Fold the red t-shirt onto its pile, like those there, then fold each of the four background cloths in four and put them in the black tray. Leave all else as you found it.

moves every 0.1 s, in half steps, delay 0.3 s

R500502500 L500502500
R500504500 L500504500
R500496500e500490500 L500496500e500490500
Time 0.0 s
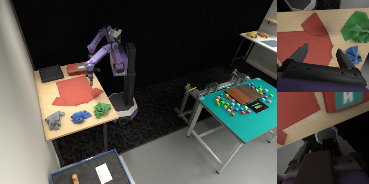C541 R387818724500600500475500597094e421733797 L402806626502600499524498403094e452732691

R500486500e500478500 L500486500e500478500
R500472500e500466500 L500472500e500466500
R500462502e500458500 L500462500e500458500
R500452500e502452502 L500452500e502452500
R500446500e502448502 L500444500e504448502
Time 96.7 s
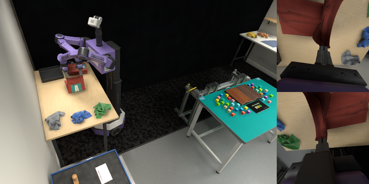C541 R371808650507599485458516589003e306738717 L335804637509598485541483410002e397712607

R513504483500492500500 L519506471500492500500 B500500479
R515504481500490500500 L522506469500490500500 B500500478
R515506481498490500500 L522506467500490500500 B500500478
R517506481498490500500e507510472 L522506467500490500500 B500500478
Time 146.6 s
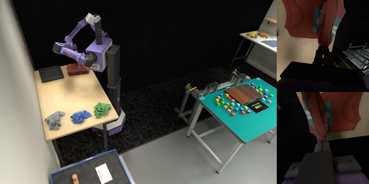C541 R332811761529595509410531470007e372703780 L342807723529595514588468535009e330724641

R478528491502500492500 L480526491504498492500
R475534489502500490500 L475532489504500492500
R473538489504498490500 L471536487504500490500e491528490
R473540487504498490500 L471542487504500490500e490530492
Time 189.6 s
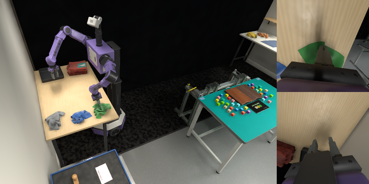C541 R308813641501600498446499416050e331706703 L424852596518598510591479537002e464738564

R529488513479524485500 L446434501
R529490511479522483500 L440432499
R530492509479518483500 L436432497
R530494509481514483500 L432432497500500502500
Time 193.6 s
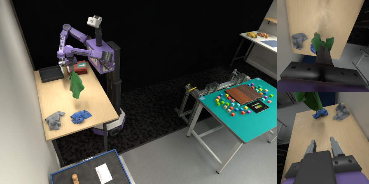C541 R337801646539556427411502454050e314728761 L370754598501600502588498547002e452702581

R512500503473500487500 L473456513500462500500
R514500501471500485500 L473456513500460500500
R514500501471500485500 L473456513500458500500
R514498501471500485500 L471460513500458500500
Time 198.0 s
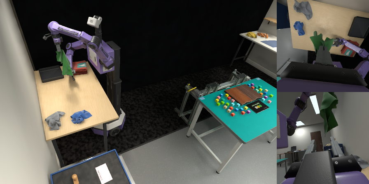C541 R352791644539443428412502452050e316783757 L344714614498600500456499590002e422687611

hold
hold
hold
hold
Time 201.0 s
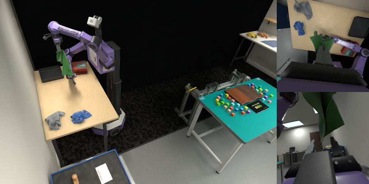C541 R364779612539443428413502452050e316790730 L344714614498600500456499590002e422687611

R495502512
R489498523
R482494533
R482494535
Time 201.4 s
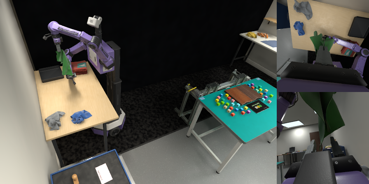C541 R364778612539443428412502452050e316790731 L344714614498600500456499590002e422687611

R487498525498500500500
hold
hold
R500506500
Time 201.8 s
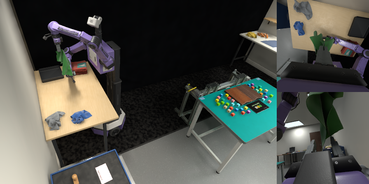C541 R362776618539443428412502452050e315787737 L344714614498600500456499590002e422687611

hold
hold
R500506500500500500460
R500506500500500500460
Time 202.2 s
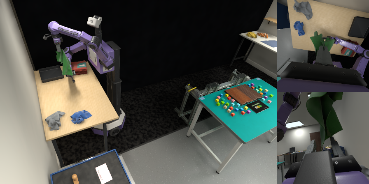C541 R361776618539443428412501452050e315787737 L344714614498600500456499590002e422687611

R500506500500500500471
hold
hold
hold
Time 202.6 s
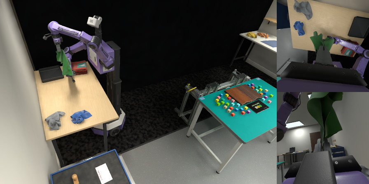C541 R361776619539443428412501452008e315787737 L344714614498600500456499590002e422687611

hold
hold
hold
hold
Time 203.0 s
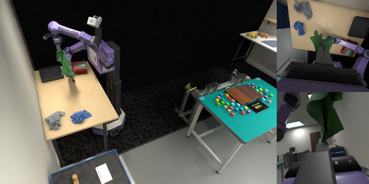C541 R361776619539443428412501452002e315787737 L344714614498600500456499590002e422687611

hold
hold
hold
hold
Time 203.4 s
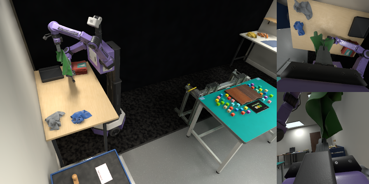C541 R361776619539443428412501452002e315787737 L344714614498600500456499590002e422687611

hold
hold
hold
hold
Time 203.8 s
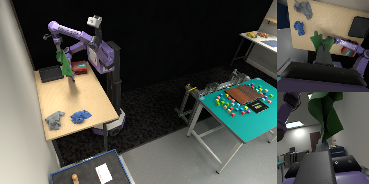C541 R361776619539443428412501452002e315787737 L344714614498600500456499590002e422687611

hold
R498504502506500502500 L504506492502500500500
R498502504512500507500 L509508486e512498495
R496498508519500511500 L515512477502502502500e521498487
R494496510523500513500 L519516471502504502500
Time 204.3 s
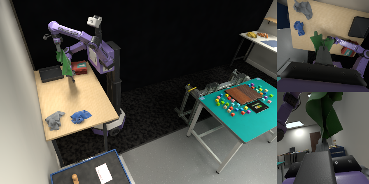C541 R361776619539443428412502452002e315787737 L344714614498600501456499590002e422687611

R491494514529500515500 L522520465502506502500
R489492515533500518500 L524522463504508502500
R489490515537500520500 L524524461504508502500
R489490517539498522500 L526524463504510502500
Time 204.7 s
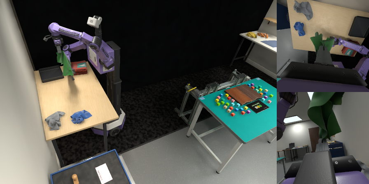C541 R360775620542456421412502452002e311780743 L347716609497600502458497591002e426687607

R489490517539498522500 L524526463504510502500
R489490517537500522500 L524528467504510502500
R489490517537500522500 L522530469504510502500
R489490519537500520500 L521532473504510502500
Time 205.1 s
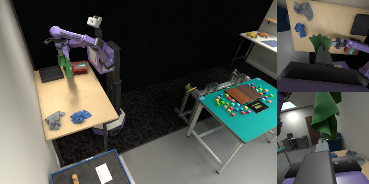C541 R358773623547481414412502452002e308766751 L351719602496600505463494593002e432688601

R489488519539500520500 L519530475504510502500
R491486518539500522500 L517530479506510504500
R489484517539500522500 L517532481506512504500
R489486517539500522500 L517534483506512504500
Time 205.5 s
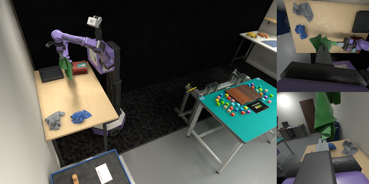C541 R356771626547506412412503453002e308747755 L355723597495600507469491595002e437690596

R487486517539500522500 L517536483504512504500
R487486517539500522500 L515536485506514504500
R487484519539500522500e612344468 L515538487506514504500
R487484519539500522500e622360464 L517540487506514504500
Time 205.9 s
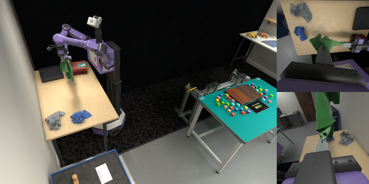C541 R355768630545532417412502453002e316718754 L357728593493599511476488596002e441693591

R489484519539500522500e628382460 L519542487506514506500
R489482517539500522500e622406462 L521542487506516506500
R491482520539498522500e595438473 L518544491506516506500
R491484520539498520500e555468487 L518546493506516506500
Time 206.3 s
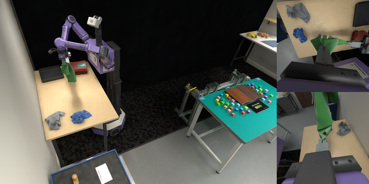C541 R352765634539556427411502454002e335694749 L360734591491598515485484598002e445696586

R491484522539498520500e524488493 L516548497506516506500
R487484519539500520500e512494491 L514550499506516506500
R485484517535500520500e513492487 L512548499506516506500
R489486515531500518500e513492483 L512544499506516506500
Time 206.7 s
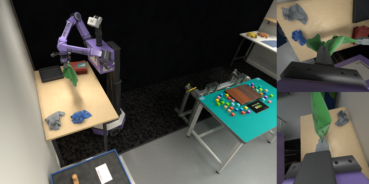C541 R350761638531575442411502454002e348686746 L364742589489597519496480598002e450701581

R493490512525500515500e511492483 L510536500504512506500
R496494510519500511500e509494484 L508528500504508506500
R498498506512500507500e504498490 L504520502
hold
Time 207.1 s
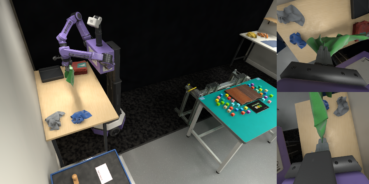C541 R348758641522588458411501455002e350684744 L365749589487596524505477597002e454705578

L500508502500502500500
hold
hold
hold
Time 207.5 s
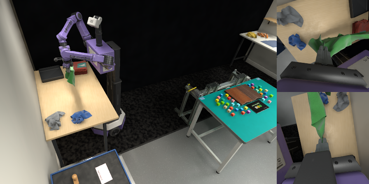C541 R347757642520591463411501455002e350684742 L366750589486596525507476597002e455707577

hold
hold
R502506500
hold
